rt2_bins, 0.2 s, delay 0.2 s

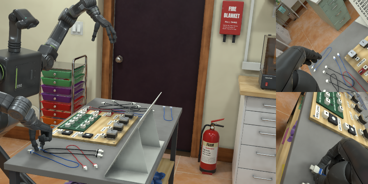R 461 -350 875, 1 0 -100, 15 99 0, 3, tips 15 33 124, 16 59 126, 6 44 73, -10 40 65, -21 39 59. L 405 267 1261, 0 0 -100, -100 0 0, 96, tips 15 12 123, 21 -106 124, 4 -106 125, -13 -107 122, -28 -104 102. Base. Camera 1382 -1501 1498, -38 89 -25, 91 40 5

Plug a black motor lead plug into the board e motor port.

0 129 128 131 128 128 127 255 128 128 128 128 128 128 128 128 127 128 128 127 128 128 127 128 128 128 128 128 128 0 128 128 128 128 128 128 128 128 128 128 128 128 128 128 128 128 128 128
